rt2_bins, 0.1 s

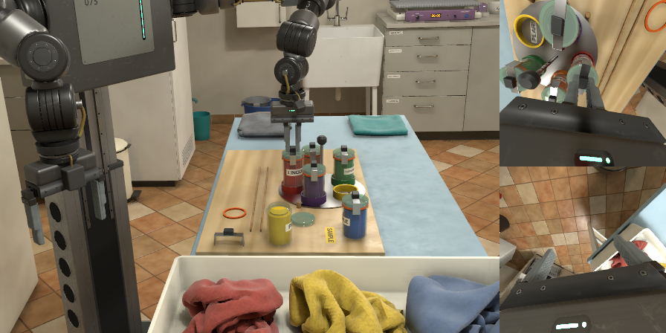R 500 -397 1067, 0 0 -100, 0 100 0, 110. L 418 316 991, 0 0 -100, -78 -63 0, 15. Base. Camera 1371 -865 1522, -64 68 -36, 74 68 -4

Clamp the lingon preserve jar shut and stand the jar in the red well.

0 128 128 128 128 128 128 0 128 128 124 128 128 128 238 128 128 128
